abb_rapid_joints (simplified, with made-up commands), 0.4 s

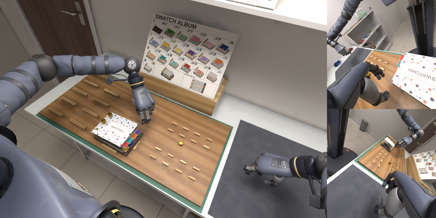R joints 69 74 -79 77 124 -80 -94, 465 -433 115, 0 0 -100, 0 100 0, 17, tips 17 24 107, 17 69 107, 6 43 74, -10 40 66, -21 39 60. L joints 76 30 -87 81 118 -75 -77, 491 66 114, -5 -1 -100, 52 85 -4, 41, tips 15 -19 124, 24 -75 126, 6 -75 125, -10 -40 66, -21 -39 59. Torso joints 706. Base. Camera 92 -241 748, 58 29 -76, 48 -87 3
T_ROB_R: MoveAbsJ [68.7,73.7,-79.3,77.2,124.2,-79.5,-94.0], v10, fine, tool0;
T_ROB_R: g_MoveTo 17.2;
T_ROB_R: Set_thumb [16.7,23.9,106.6];
T_ROB_R: Set_index [17.1,69.1,107.4];
T_ROB_R: Set_middle [6.4,43.2,74.0];
T_ROB_R: Set_ring [-9.8,40.2,66.1];
T_ROB_R: Set_little [-21.5,39.1,59.5];
T_ROB_L: MoveAbsJ [76.5,30.4,-86.8,80.7,117.8,-75.3,-77.3], v10, fine, tool0;
T_ROB_L: g_MoveTo 41.3;
T_ROB_L: Set_thumb [15.3,-18.9,124.2];
T_ROB_L: Set_index [23.8,-74.9,125.5];
T_ROB_L: Set_middle [6.1,-75.4,125.5];
T_ROB_L: Set_ring [-9.9,-39.9,66.1];
T_ROB_L: Set_little [-21.1,-39.3,59.2];
Set_torso [705.6];
Set_base [0.0,0.0,0.0];

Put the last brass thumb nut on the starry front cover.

T_ROB_R: MoveAbsJ [68.7,73.6,-79.3,77.2,124.2,-79.5,-94.0], v10, fine, tool0;
T_ROB_R: g_MoveTo 17.4;
T_ROB_R: Set_thumb [16.6,23.3,106.6];
T_ROB_R: Set_middle [6.4,43.4,73.5];
T_ROB_R: Set_ring [-9.8,40.2,65.5];
T_ROB_R: Set_little [-21.1,39.2,58.8];
T_ROB_L: MoveAbsJ [76.9,28.6,-92.1,88.0,106.2,-52.6,-47.2], v200, fine, tool0;
T_ROB_L: g_MoveTo 41.6;
T_ROB_L: Set_thumb [15.4,-18.6,124.2];
T_ROB_L: Set_index [23.7,-75.0,125.5];
T_ROB_L: Set_middle [6.1,-75.5,125.5];
T_ROB_L: Set_ring [-10.0,-40.0,66.0];
T_ROB_L: Set_little [-20.9,-39.9,58.5];
